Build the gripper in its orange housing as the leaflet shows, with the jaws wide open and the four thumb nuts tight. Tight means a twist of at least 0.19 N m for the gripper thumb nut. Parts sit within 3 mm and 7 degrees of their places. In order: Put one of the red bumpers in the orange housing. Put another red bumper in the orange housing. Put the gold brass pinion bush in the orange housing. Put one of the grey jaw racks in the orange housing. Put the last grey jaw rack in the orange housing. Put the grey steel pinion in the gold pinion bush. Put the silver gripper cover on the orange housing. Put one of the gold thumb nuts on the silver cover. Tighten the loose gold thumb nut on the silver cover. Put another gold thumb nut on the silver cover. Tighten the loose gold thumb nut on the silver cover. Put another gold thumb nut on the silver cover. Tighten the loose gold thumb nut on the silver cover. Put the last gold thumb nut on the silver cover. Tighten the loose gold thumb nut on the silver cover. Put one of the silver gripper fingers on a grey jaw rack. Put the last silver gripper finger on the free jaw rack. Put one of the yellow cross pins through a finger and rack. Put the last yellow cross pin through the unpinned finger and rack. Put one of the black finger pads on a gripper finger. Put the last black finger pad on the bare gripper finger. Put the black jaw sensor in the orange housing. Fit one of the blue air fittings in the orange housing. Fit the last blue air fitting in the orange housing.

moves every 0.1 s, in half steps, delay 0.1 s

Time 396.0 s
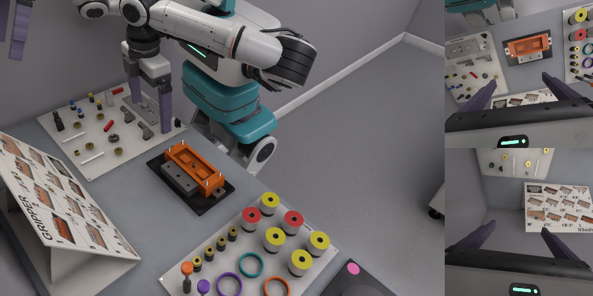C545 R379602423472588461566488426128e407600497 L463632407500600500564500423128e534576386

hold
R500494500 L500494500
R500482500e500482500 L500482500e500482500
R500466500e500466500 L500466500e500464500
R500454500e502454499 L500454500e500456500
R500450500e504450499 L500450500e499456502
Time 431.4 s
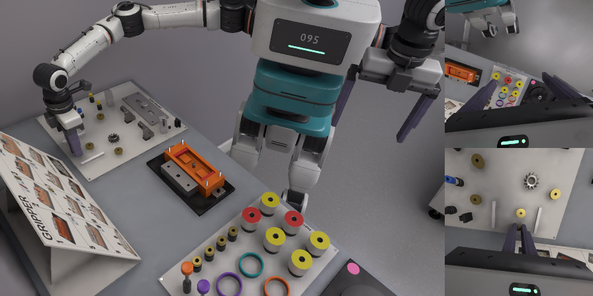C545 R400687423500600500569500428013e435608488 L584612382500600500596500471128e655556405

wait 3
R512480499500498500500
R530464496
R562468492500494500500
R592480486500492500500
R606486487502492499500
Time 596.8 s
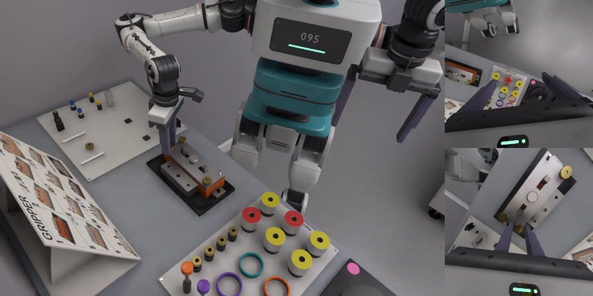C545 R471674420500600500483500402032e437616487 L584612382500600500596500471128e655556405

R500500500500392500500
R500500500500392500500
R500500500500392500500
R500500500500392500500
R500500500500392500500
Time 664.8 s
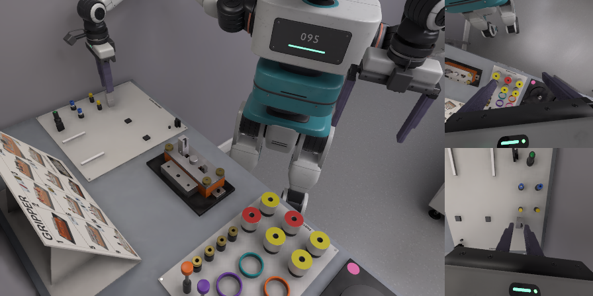C545 R410670486500600500440500580030e453585545 L584612382500600500596500471128e655556405

hold
R500500500
hold
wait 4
R498516501500498500500
R498532499
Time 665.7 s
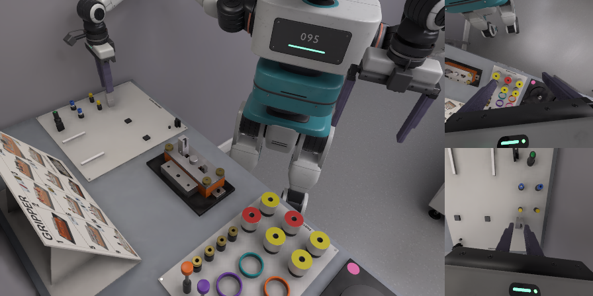C545 R410670486500600500439500579030e453585545 L584612382500600500596500471128e655556405

R498538499500498500500e495510497
R498534501e495512497
R500524500
R500514500
hold
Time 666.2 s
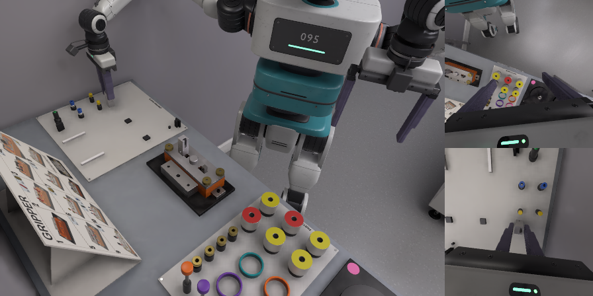C545 R409679486501600500438500578030e451588543 L584612382500600500596500471128e655556405

hold
R499500498500500500471
hold
hold
hold
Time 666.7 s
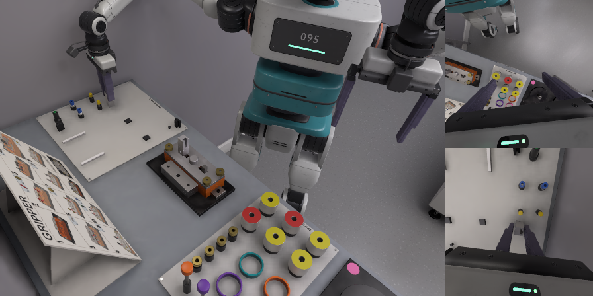C545 R409680486501600500438500578030e451588543 L584612382500600500596500471128e655556405

hold
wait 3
R500472500
R500440500
R502414501
R502400499500500500500
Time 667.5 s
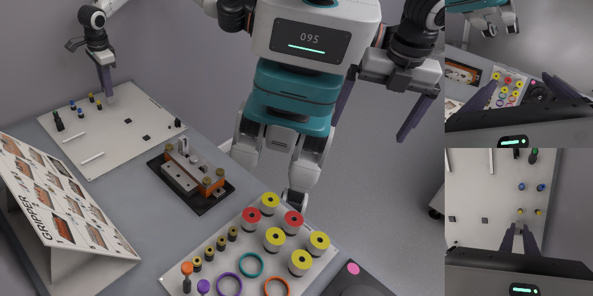C545 R409673486500600500438500578022e452587544 L584612382500600500596500471128e655556405

R510396491
R523404477
R547434457500498500500
R568468437
R578490426501498498500
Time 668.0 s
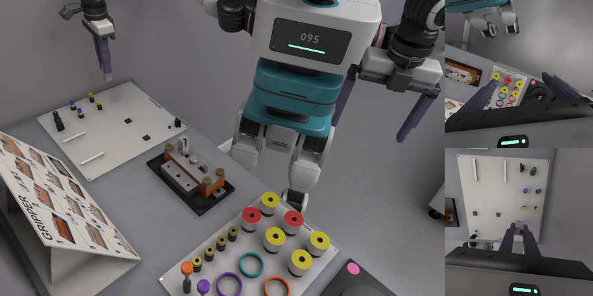C545 R415649481499600500437500578022e454584546 L584612382500600500596500471128e655556405

R579498424501496498500e468518463
R579500424e463526454
R579500424498498499500
R580500425499498498500
R580500425499498498500
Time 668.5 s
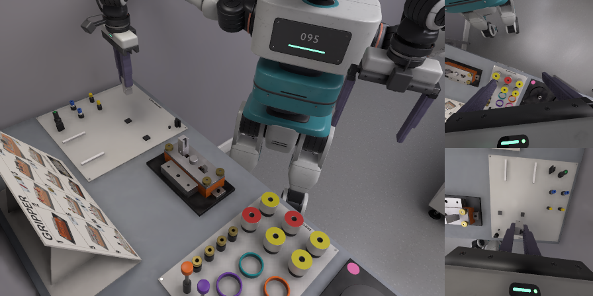C545 R436647460500600500436500576022e445589534 L584612382500600500596500471128e655556405

R579500424499496498500
R580502425
R580502425
R579500424500498500500
R579498424500496500500e497540377
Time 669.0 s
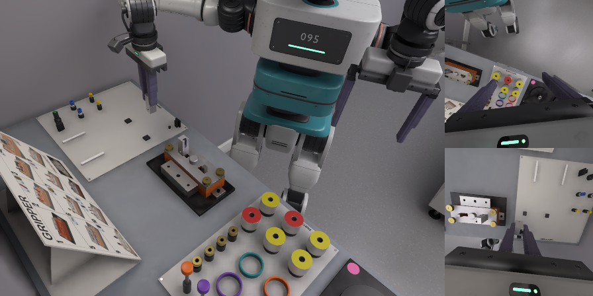C545 R457647440500600501434500575022e435602508 L584612382500600500596500471128e655556405

R582500425e506516387
R582500425499498498500e513494393
R582500425499496498500e521478397
R580498425e527466404
R578502426498498499500e533466411
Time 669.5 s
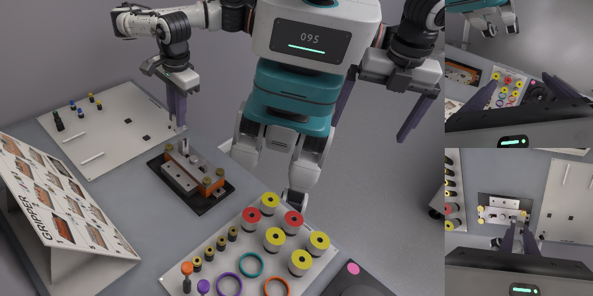C545 R479647419500600502432499573022e438605475 L584612382500600500596500471128e655556405

R573518429498498499500e535480421
R564536438498498499500
R541546460498498499500
R518546483
R505534495
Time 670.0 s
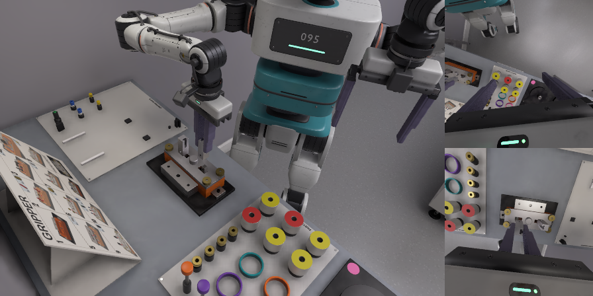C545 R497654402500600501430499572022e447602455 L584612382500600500596500471128e655556405

R502522499
R502510499
R500504500
hold
hold
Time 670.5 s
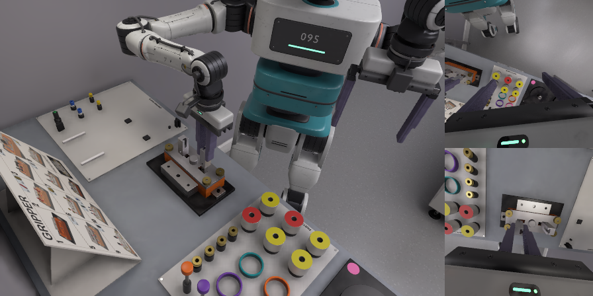C545 R498659401501600501430500572022e447605455 L584612382500600500596500471128e655556405

R500500500
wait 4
R500502500
R499504498
R499506498
R500508500
R500512500
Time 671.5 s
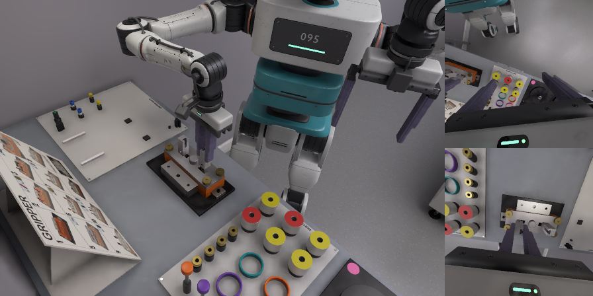C545 R498660401501600501430500572022e447605455 L584612382500600500596500471128e655556405

R500516500
R500520500
R500522500
R500518500
R500510500
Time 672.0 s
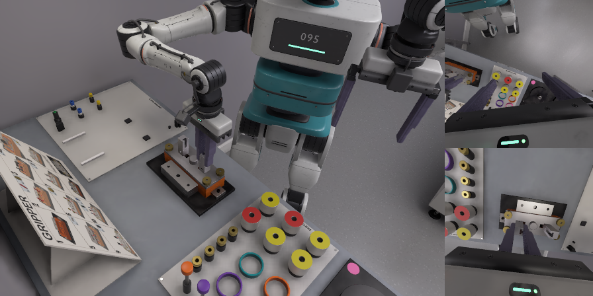C545 R498665401501600501430500572022e447607456 L584612382500600500596500471128e655556405

R500504500
hold
hold
R500500500500500500510
R500500500500500500508
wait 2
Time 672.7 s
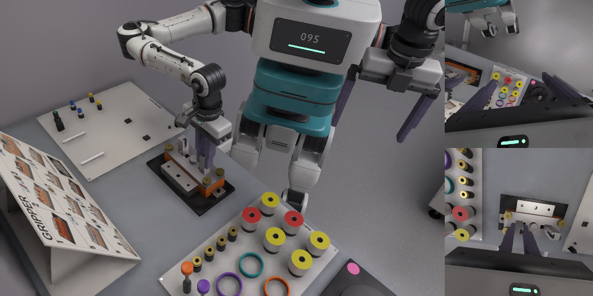C545 R498666401501600501430500572028e447608456 L584612382500600500596500471128e655556405

hold
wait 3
R500480500
R500456500
R500436500
R495428503500502500492
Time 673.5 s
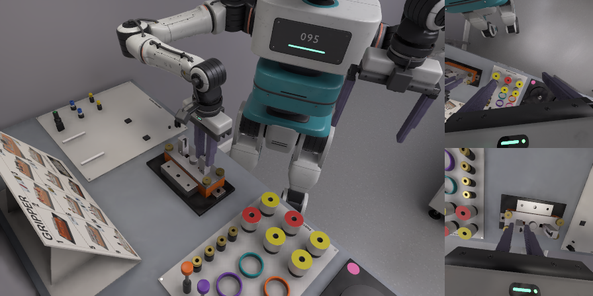C545 R498662401501600500430500572030e447606455 L584612382500600500596500471128e655556405

R473436522500506500500
R447454541500512500500e469466554 Le500500500
R428482556500516500500e459472581
R418504565502518499500e459486597
R414514568502520499500
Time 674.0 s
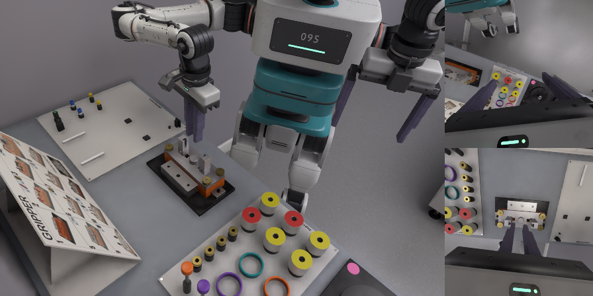C545 R488648409501600499436501577022e441598466 L584612382500600500596500471128e655556405

R416514567502520501500
R416516567502520501500
R414516568500520500500
R414514568500518500500
R416514567501518502500
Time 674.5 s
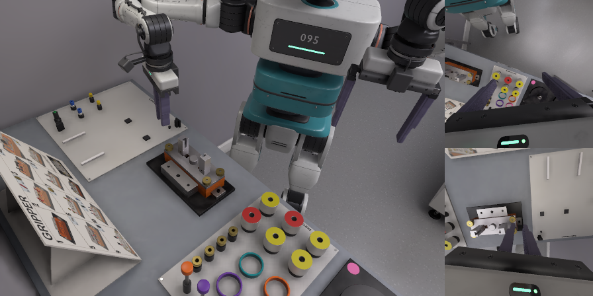C545 R464652428501600500452501588022e434600495 L584612382500600500596500471128e655556405

R416516565502520501500
R414516566502520501500
R414514566501520502500
R416514567501520502500
R416516567501518502500
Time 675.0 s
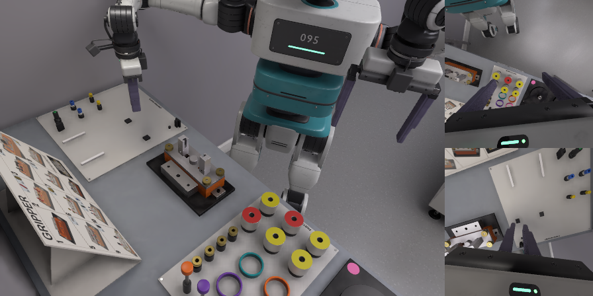C545 R441656446501600500469500595022e438600520 L584612382500600500596500471128e655556405

R414516568500518500500
R414514568500520500500
R416514565501520502500
R416516565501520502500
R416520565501520502500
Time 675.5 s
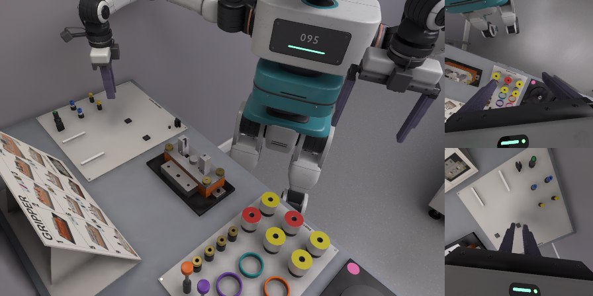C545 R418660465501600500487501599022e444597535 L584612382500600500596500471128e655556405

R424536559501518502500
R436552550501516502500
R461556531
R485548512
R498534501501500502500
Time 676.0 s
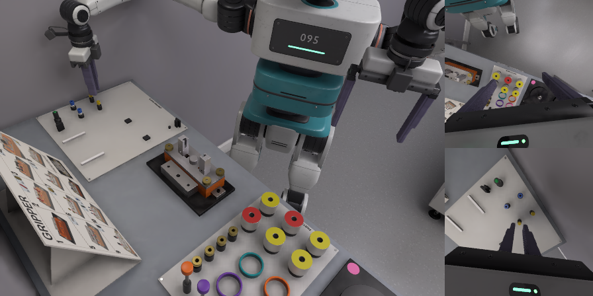C545 R400671479501600500502500600022e446596538 L584612382500600500596500471128e655556405

R499522498
R500512500
R498504501
hold
hold
